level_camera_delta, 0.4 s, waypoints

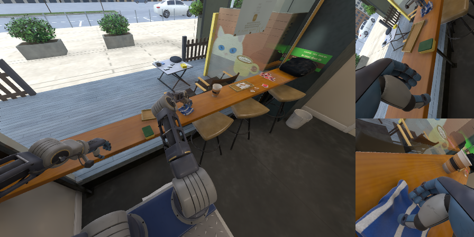R 80 689 821, -3 100 4, 65 -1 76, 34, tips 12 16 105, 18 63 105, 3 62 105, -11 63 102. L -343 516 276, 0 100 0, -23 0 -97, 28, tips 12 -19 104, 18 -60 105, 3 -59 105, -10 -60 102. Head -28 46. Camera 713, 0 72 70, 100 0 0

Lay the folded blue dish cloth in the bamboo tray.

R500510500500500500501t500499500i500500500m501501501r500500500 L500500500500500500501t500500500m500499500
